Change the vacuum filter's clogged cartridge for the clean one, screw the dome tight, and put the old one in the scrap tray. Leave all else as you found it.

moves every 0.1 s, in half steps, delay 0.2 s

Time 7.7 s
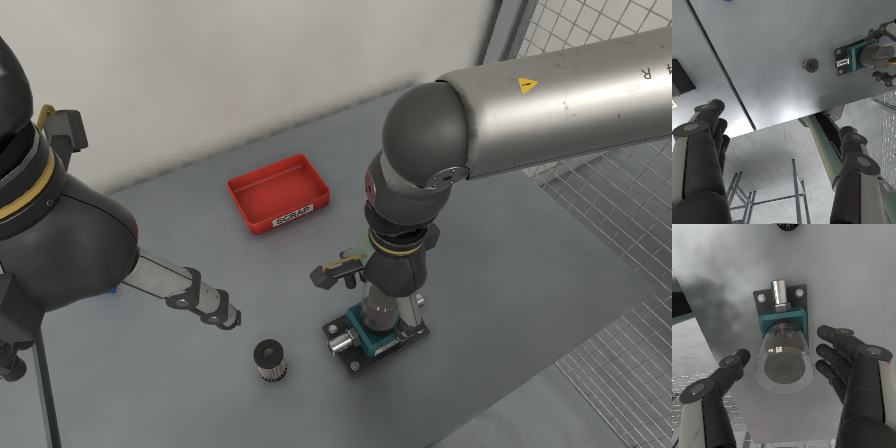C553 R519631312500600500454500589076t500451645i523545647m500545647r477545647e589534308 L464577279500600500599500513126t500576645i523426647m500426647r477426647e452491205

Rt500504500i500495500m500495500r500495500
Rt500504500i500495500m500495500r500495500
Rt500505500i500495500m500495500r500495500
Rt500505500i500495500m500495500r500495500
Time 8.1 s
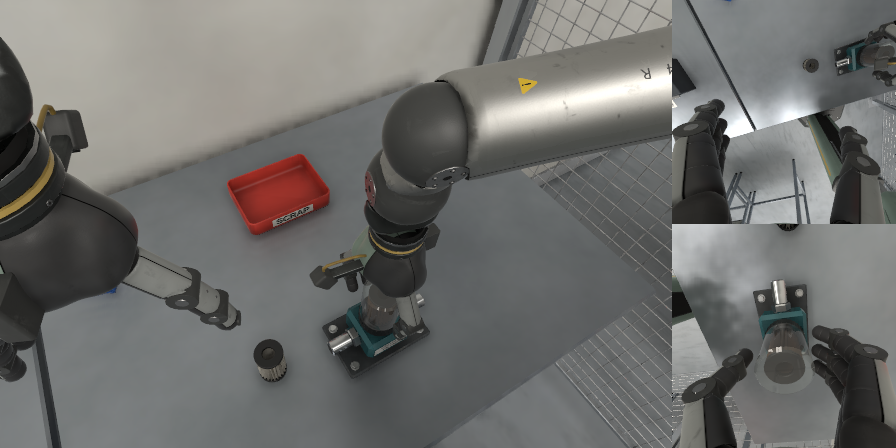C553 R519631312500600500454500589067t500455645i523539647m500539647r477539647e589534308 L464577279500600500599500513126t500576645i523426647m500426647r477426647e452491205

Rt500505500i500495500m500495500r500495500
Rt500505500i500495500m500500499r500495500
Rt500505500i500495500m500501500r500495500
Rt500505500i500494500r500494500
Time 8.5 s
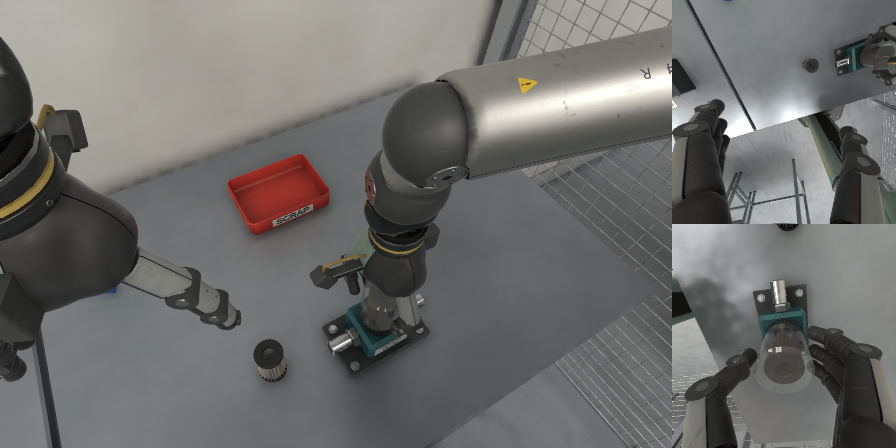C553 R519631312500600500454500589058t500460645i523534647m500535647r477534647e589534308 L464577279500600500599500513126t500576645i523426647m500426647r477426647e452491205

Rt500505500i500494500r500494500
Rt500499500i500494500r500498500
R502500499500494500500t500503499i500498499m500498499r500497499e495494496
R501500497500486500500t500516497i500492498m500491499r500491498
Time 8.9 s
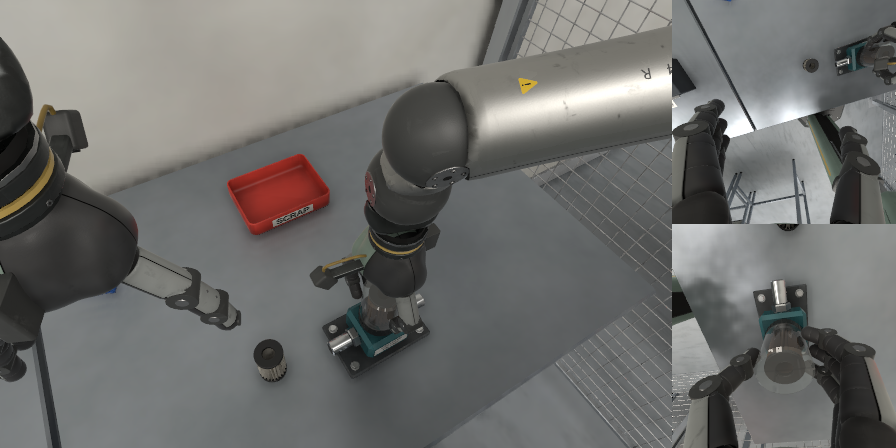C553 R519631312500600500454500589055t500464645i523528647m500537647r477529647e589534308 L464577279500600500599500513126t500576645i523426647m500426647r477426647e452491205

R502498496500478500500t500529491i500487496m500485497r500485496
R502498496500474500500t500534488i500483495m500483497r500483495
R501498497500470500500r500483495
R501498497500466500500t500533488i500481494m500481496r500482494
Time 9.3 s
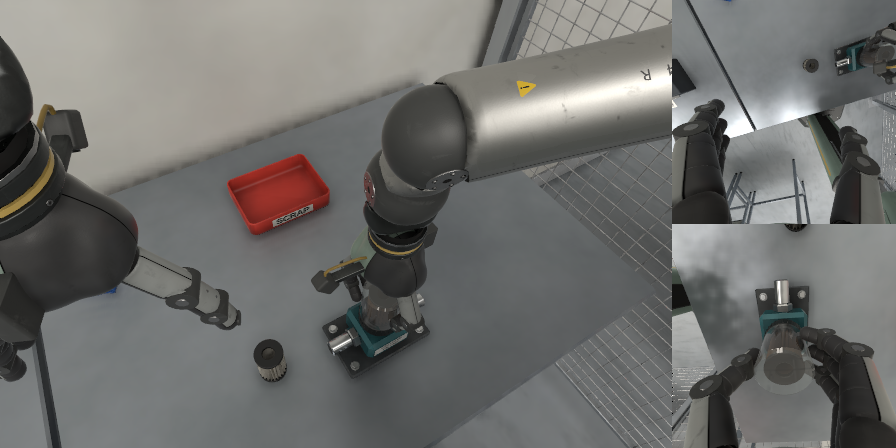C553 R519631312500600500446501584052t500466645i523527647m500535646r477527647e589533308 L464577279500600500599500513126t500576645i523426647m500426647r477426647e452491205

R501498497500462500500
R501498497498460501500r500482495
R501498497498460501500e493484492
R501498497500460500500
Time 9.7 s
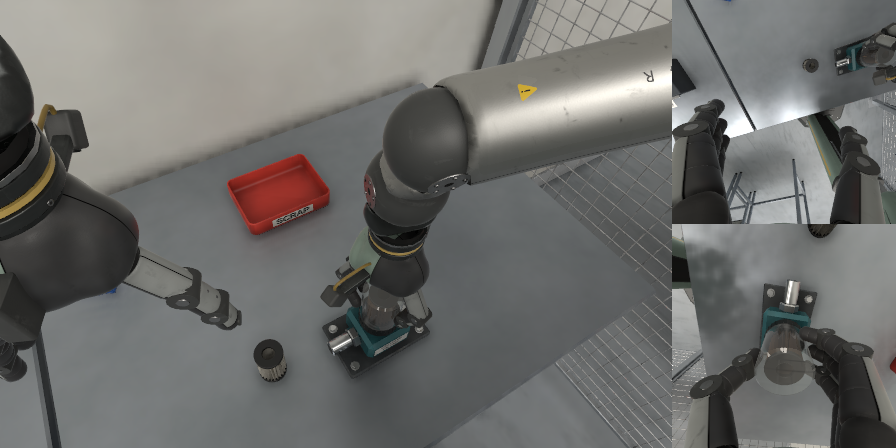C553 R519631312501600500428500569051t500466644i523526646m500535646r477527646e588531307 L464577279500600500599500513126t500576645i523426647m500426647r477426647e452491205

R501498497500462500500
R501498497500462500500
R501498497500462500500
R499498498500466500500
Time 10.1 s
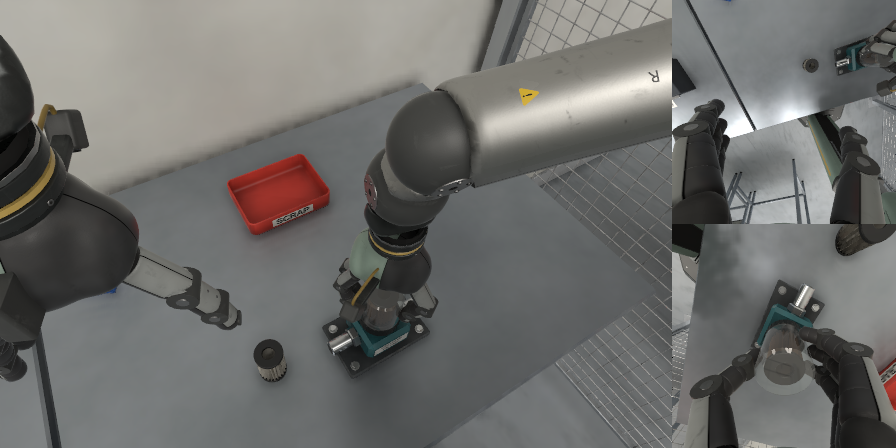C553 R519631312500600500411501546051t500466644i523526646m500534646r477527646e587528306 L464577279500600500599500513126t500576645i523426647m500426647r477426647e451491205

R499498498500468500500
R501498497500470500500
R501498497498474501500
R499498498500478500500
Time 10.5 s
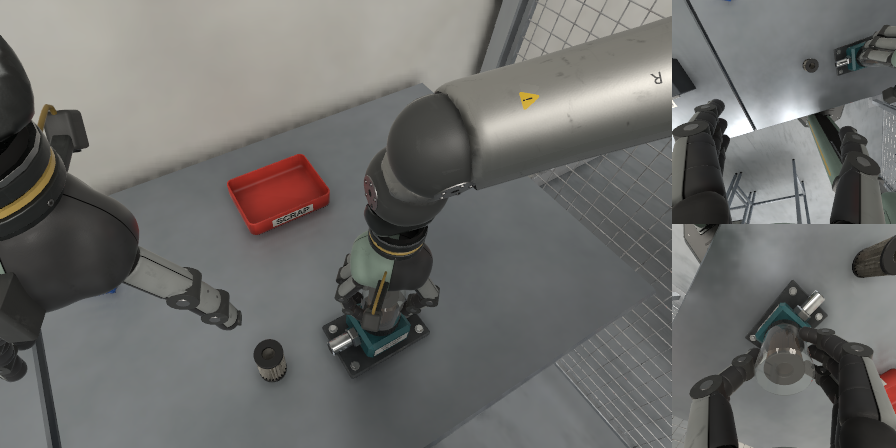C553 R519631312501600500402501521051t500466644i523526646m500534646r477527646e587526305 L464577279500600500599500513126t500576645i523426647m500426647r477426647e451491205

R499498498500488500500
hold
hold
R499498498500484500500
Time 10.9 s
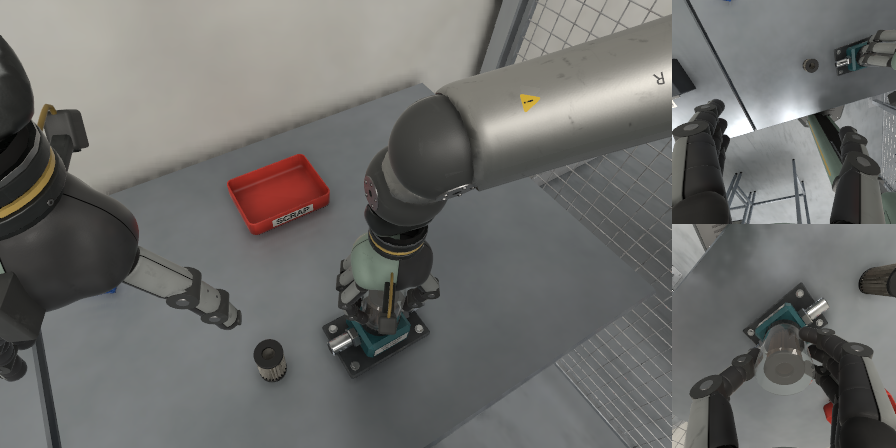C553 R519631312501600500400501505051t500466644i523526646m500534646r477527646e586525304 L464577279500600500599500513126t500576645i523426647m500426647r477426647e451491205

R499498498500470500500e491488489
R499498498500462500500
R499498498500458500500e497502499
R499498498500452500500
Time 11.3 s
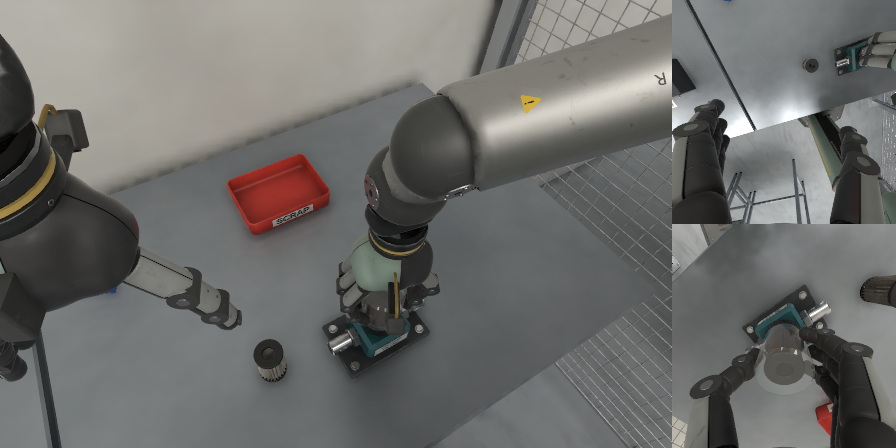C553 R519631312501600500400501494051t500466644i523526646m500534646r477527646e586524303 L464577279500600500599500513126t500576645i523426647m500426647r477426647e452491205

R499498498500448500500
R498498497501446502500e497504499
R498498497500444500500
R498498497500440500500e497504499
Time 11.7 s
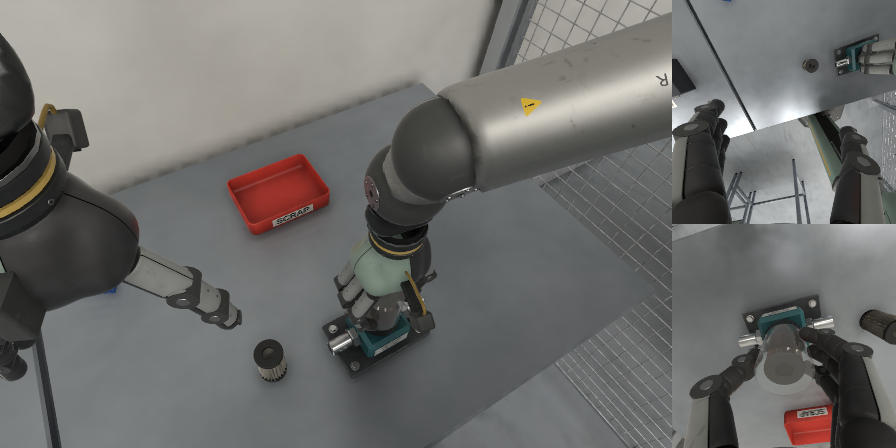C553 R520631312501600500409501459051t500466644i523526646m500534646r477527646e585523303 L464577279500600500599500513126t500576645i523426647m500426647r477426647e451491205

R498498497500438500500
R498498497498434501500e498506501
R498498497500432500500e498508501
R499498494500432500500e498506501
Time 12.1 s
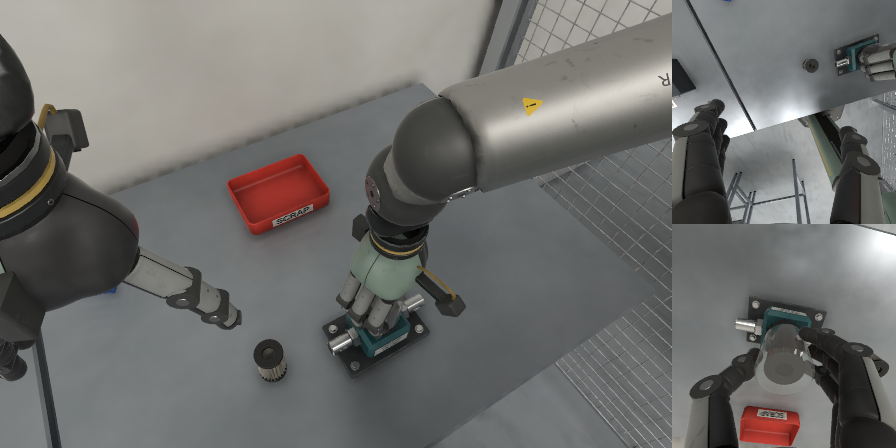C553 R520631312501600500435501424051t500466644i523526646m500534646r477527646e586523303 L464577279500600500599500513126t500576645i523426647m500426647r477426647e452491205

R499498494500428500500e497502499
R499498494500426500500e496500498
R498496492500424500500e496502498
R498496492500424500500
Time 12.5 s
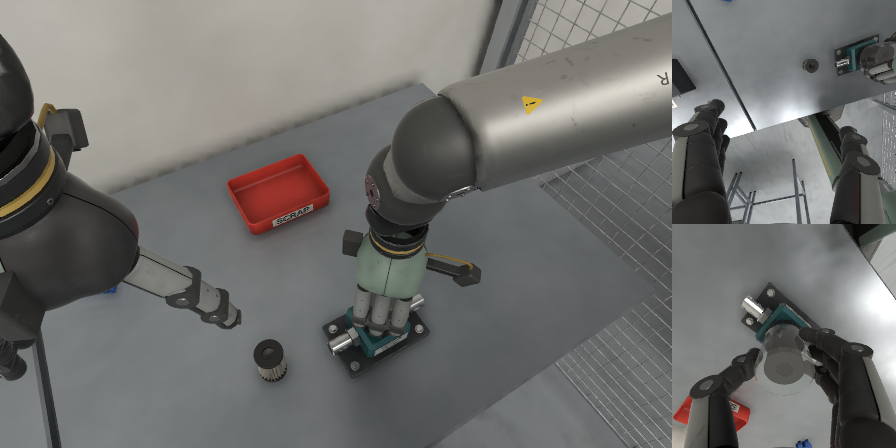C553 R520631313501600500482500402051t500466644i523526646m500534646r477527646e586523303 L464577279500600500599500513126t500576645i523426647m500426647r477426647e452491205

R499498494498424501500e497502499
R498498492498424501500e498504501
R498498492500422500500e497504499
R498496492500422500500e496500498
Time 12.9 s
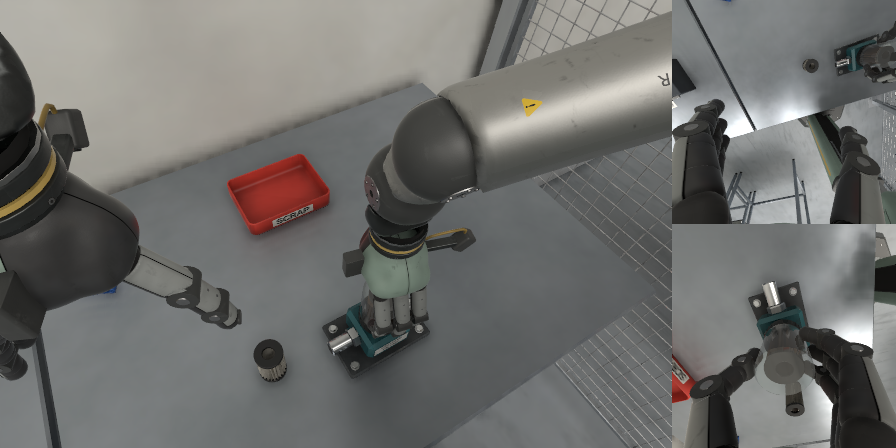C553 R519631313501600500538500407051t500466644i523526646m500534646r477526646e586523303 L464577279500600500599500513126t500576645i523426647m500426647r477426647e452491205

R499496494500420500500e497500499
R500496493498422501500e499500498
R500494493498422501500e499500498
R500494493500424500500e496500498
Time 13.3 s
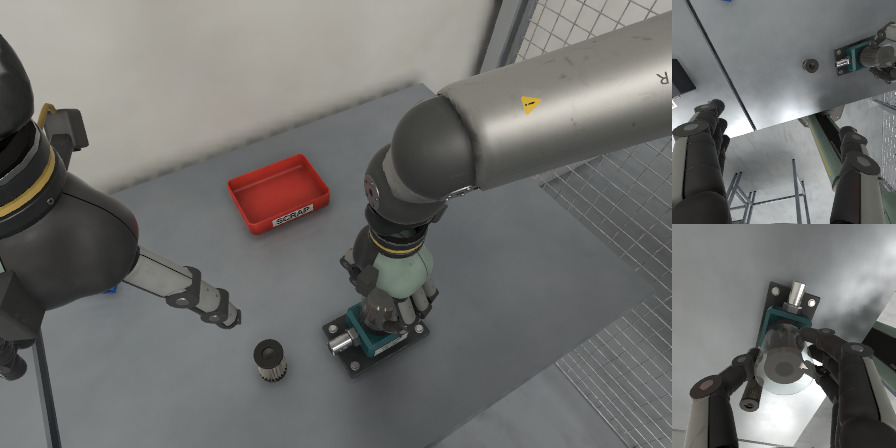C553 R519631313500600500583500444051t500466644i523526646m500534646r477527646e586523303 L464577279500600500599500513126t500576645i523426647m500426647r477426647e452491205

R500496493500424500500e497502499
R500494493500424500500e498504501
R500494493500428500500
R500496493500428500500e495496496
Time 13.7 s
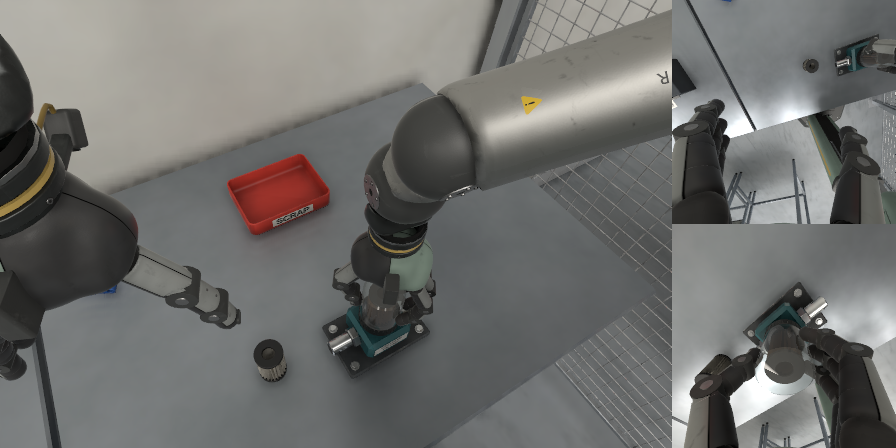C553 R519631313500600500600500498051t500466644i523526646m500534646r477527647e586523303 L464577279500600500599500513126t500576645i523426647m500426647r477426647e452491204

R500494493500430500500e500504500
R501494495498434501500
R501496495498434501500e501504502
R501496495500438500500
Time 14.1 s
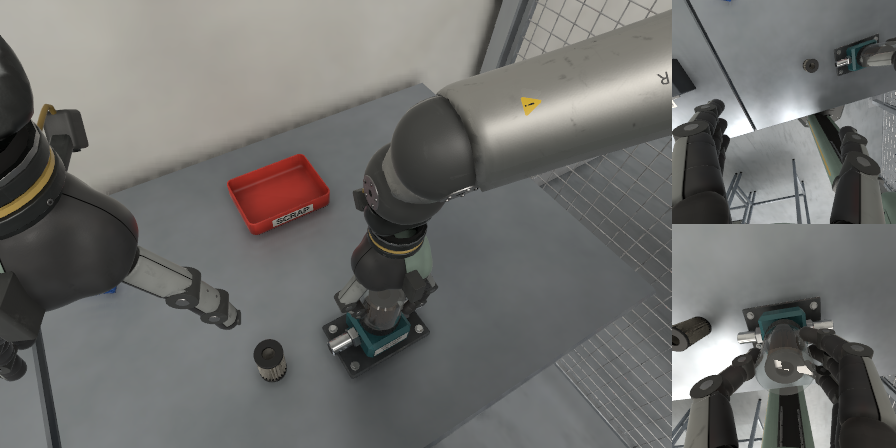C553 R519631313500600500587500549051t500466644i523526646m500535646r477527647e586522303 L464577279500600500599500513126t500576645i523426647m500426647r477426647e452491204

R501496495500442500500e498502501
R501496495500446500500e502506503
R502494496498448501500
R502496496498452501500
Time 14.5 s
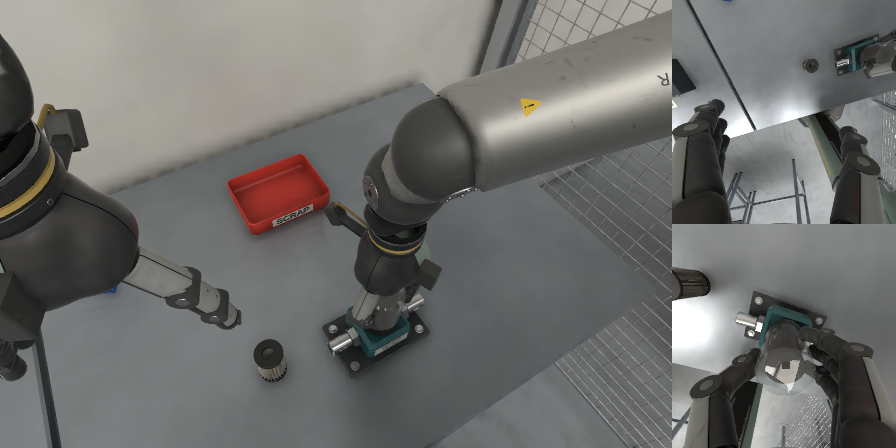C553 R519631312500600500555500583051t500466644i523526646m500535646r477527647e585522302 L464577279500600500599500513126t500576645i523426647m500426647r477426647e452491205

R502496496501456502500
R502496496501460502500
R502496496500464500500
R502496496500478500500
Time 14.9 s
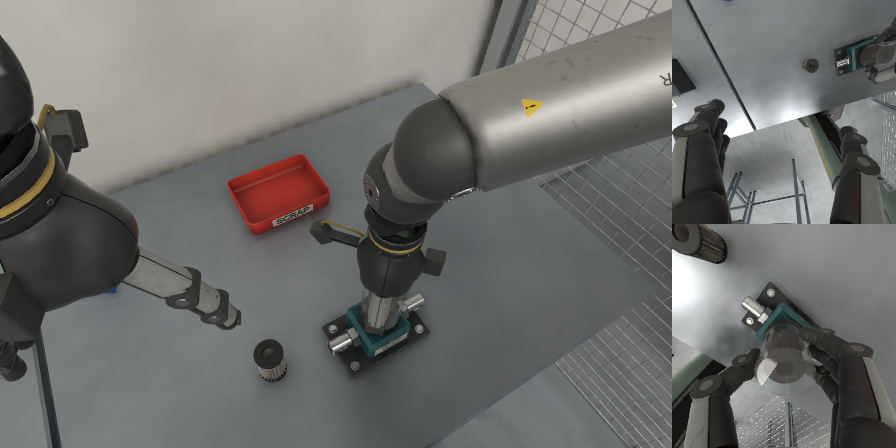C553 R519631312500600500521500598051t500466644i523526646m500535646r477527647e585521302 L464577279500600500599500513126t500576645i523426647m500426647r477426647e452491205

hold
hold
R502494496498492501500
R501494497498482501500
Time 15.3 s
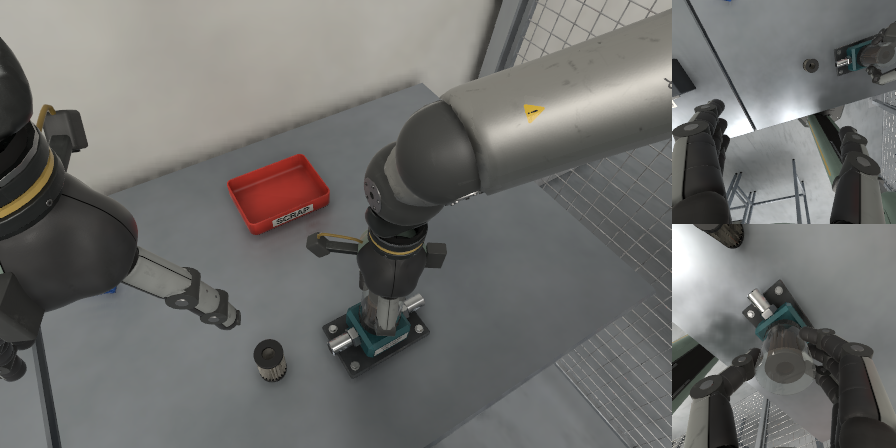C553 R519631312500600500504500600051t500466644i523526646m500535646r477527647e585519300 L464577279500600500599500513126t500576645i523426647m500426647r477426647e452491205

R501492497500476500500
R501490497500474500500
R502490496500476500500
R502490496500480500500
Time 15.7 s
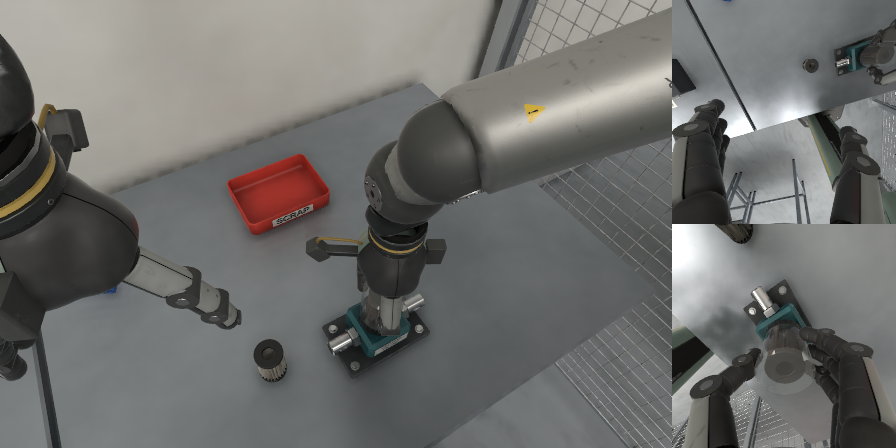C553 R519631312500600500493500600051t500466644i523526646m500535646r477527647e584518300 L464577279500600500599500513126t500576645i523426647m500426647r477426647e452491205

hold
R502490496499496503500
hold
hold
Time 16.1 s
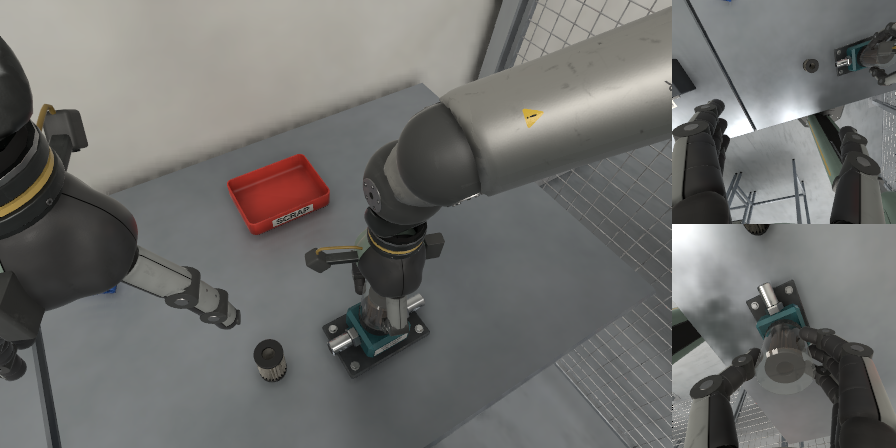C553 R519631312501600500479500598051t500466644i523526646m500535646r477527647e583517298 L463577279500600500599500513126t500576645i523426647m500426647r477426647e452491205

Rt500525492i500487496m500486497r500486496
Rt500509498i500495499m500495499r500495499
Rt500499500i500501500m500501500r500501500
R501490497
Rt500499500
Rt500499500i500500499m500501500r500500499
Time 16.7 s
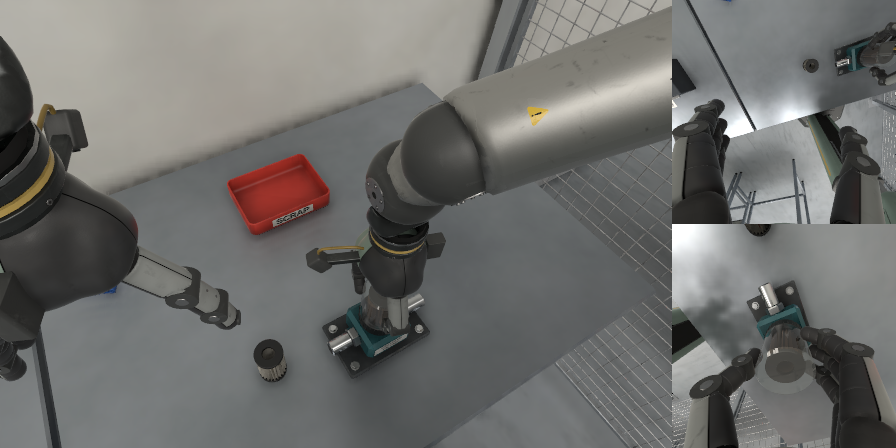C553 R519631312500600500478500598053t500465644i523528647m500536647r477529647e584517299 L464577279500600500599500513126t500576645i523426647m500426647r477426647e452491204

Rt500497500i500502500m500502500r500502500
Rt500493500i500509500m500506500r500508500
Rt500490500i500515500m500509500r500515499
Rt500489500i500515500m500510500r500514499
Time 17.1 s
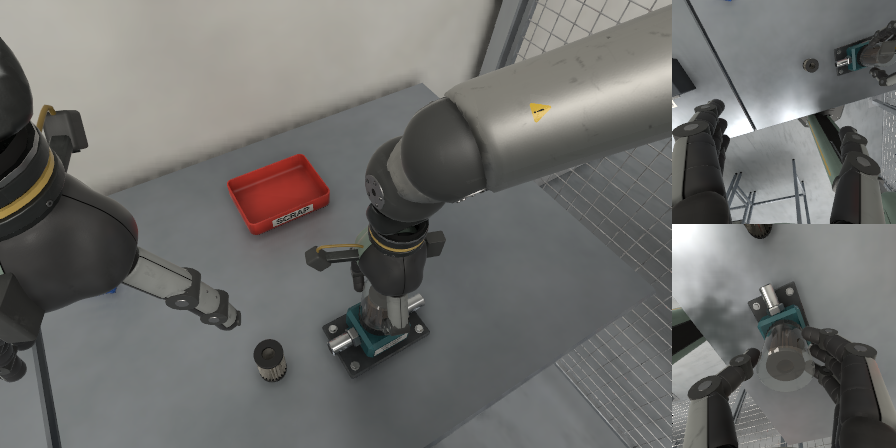C553 R519630312499600499478500598058t500463644i523529647m500538647r477531647e584517299 L464577279500600500599500513126t500576645i523426647m500426647r477426647e452491205

Rt500493501m500506500r500509500
Rt500497500m500502500r500503500
Rm500499500
Rm500498500
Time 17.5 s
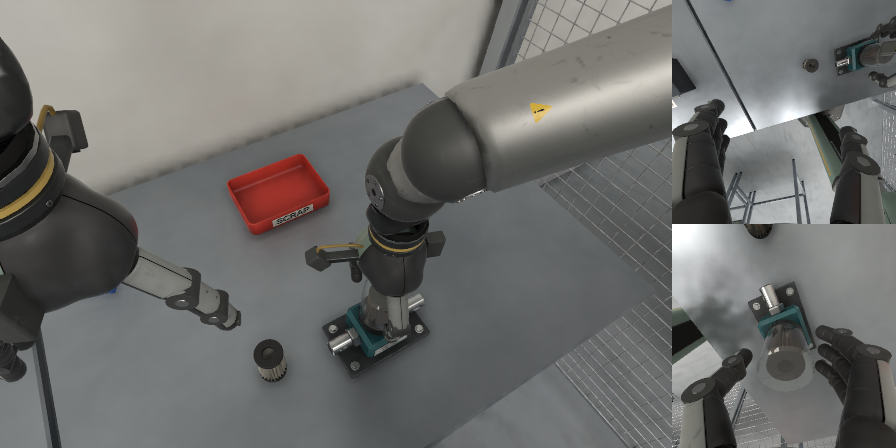C553 R519630312500600500479500598077t500453645i523545647m500548647r477545647e584517299 L464577279500600500599500513126t500576645i523426647m500426647r477426647e452491205

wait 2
R503498498500520500500
R503498498500542500500
R502500499500554500500
R502500499500560500500
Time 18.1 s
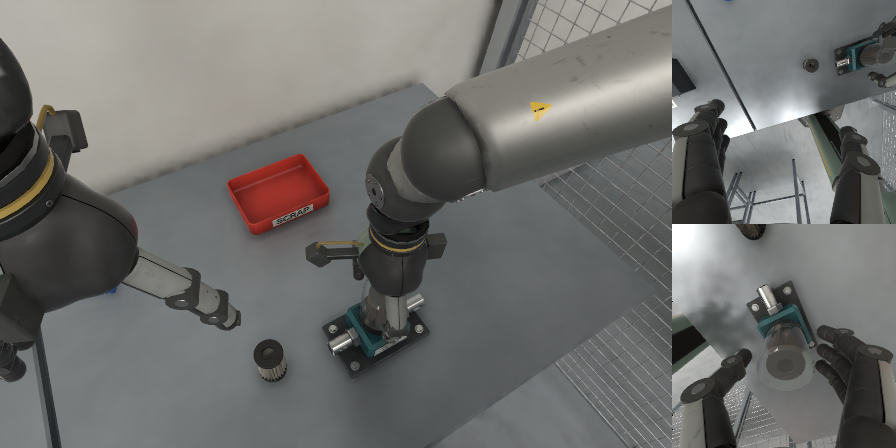C553 R519630312500600499489500599076t500453645i523545647m500546647r477545646e584517299 L464577279500600500599500513126t500576645i523426647m500426647r477426647e452491205

R502498499500566500500
R503496498500570500500
R503496498502576499500
R502500496500580500500
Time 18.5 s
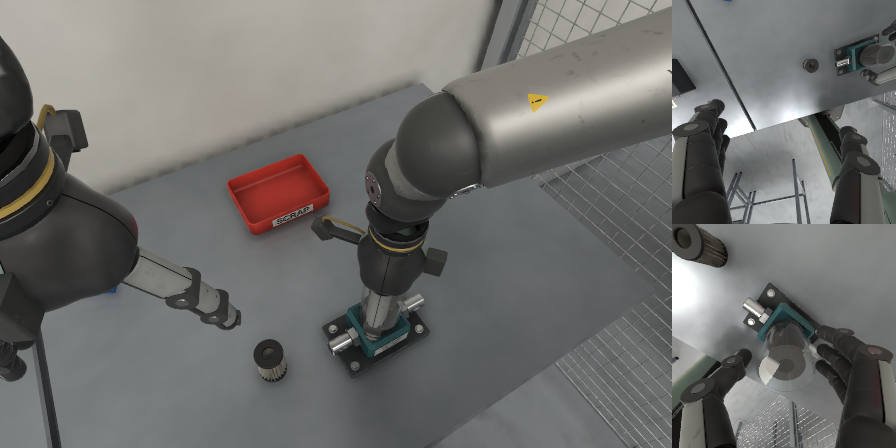C553 R519630312500600500535501594076t500453645i523545647m500546647r477545646e586521302 L464577279500600500599500513126t500576645i523426647m500426647r477426647e452491205

R502500496500584500500
R503498498500588500500
R503498498500594500500
R501500497500596500500
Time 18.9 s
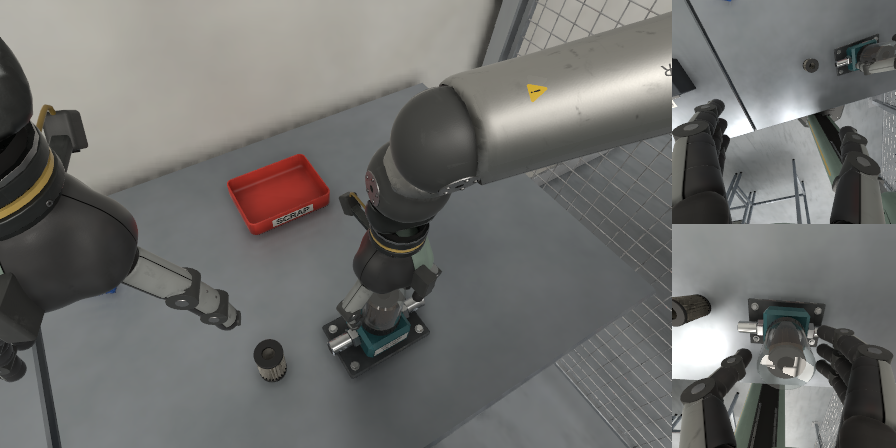C553 R519630312500600500583501556076t500453645i523545647m500546647r477545646e588526305 L464577279500600500599500513126t500576645i523426647m500426647r477426647e452491205

R501500497500598500500
R502500499500598500500
R503500501500602500500e496512500
R503500498502604499500e492496495
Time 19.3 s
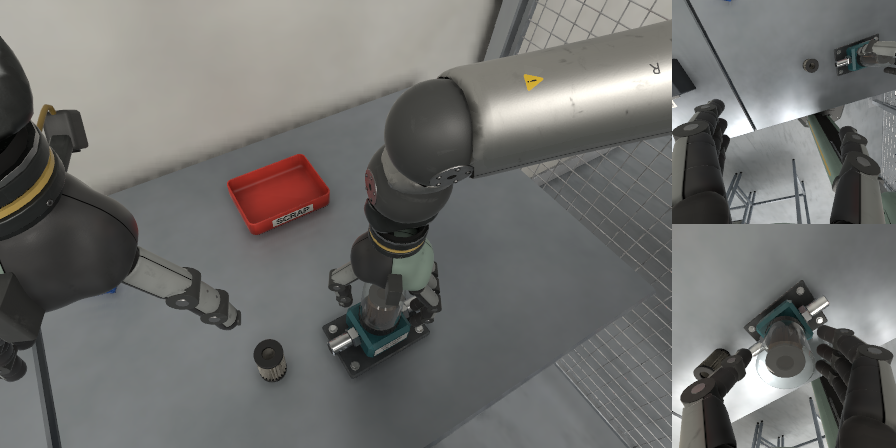C553 R519630312499600500599501487076t500453645i523545647m500546647r477545646e589532308 L464577279500600500599500513126t500576645i523426647m500426647r477426647e452491205

R503498498502604499500e493500497
R503498498500604500500e497504499
R502500499500604500500e497508499
R502500499500606500500e496502498
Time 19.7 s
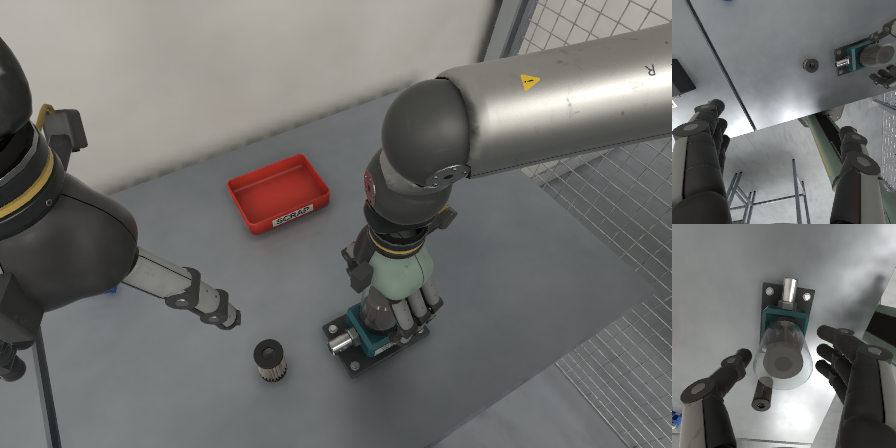C553 R519630312500600501561500421076t500453645i523545647m500546647r477545646e589534308 L464577279500600500599500513126t500576645i523426647m500426647r477426647e452491205

R502500496500606500500e496500498
R503498498500604500500e497498499
R502498496500604500500e497498499
R503498498500602500500e497502499
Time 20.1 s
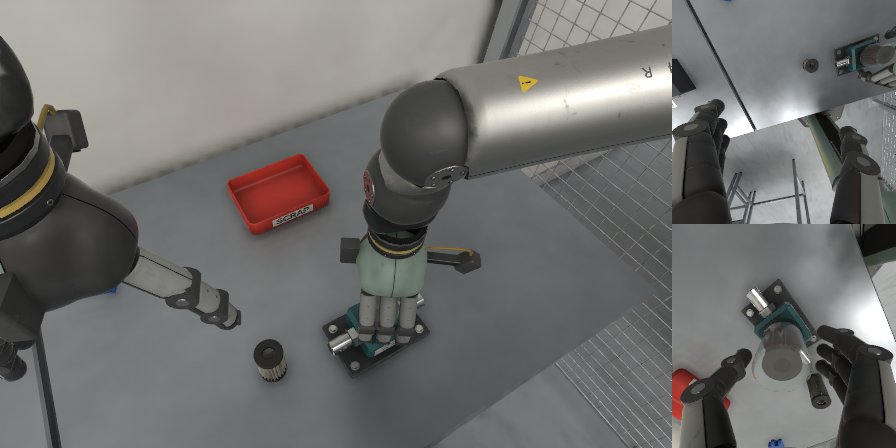C553 R519631312501600500486500401076t500453645i523545647m500546647r477545646e589534308 L464577279500600500599500513126t500576645i523426647m500426647r477426647e452491205

R501498497500600500500e497504499
R501498497501598502500e497504499
R502498499500592500500e498498497
R503498501500590500500e497502499
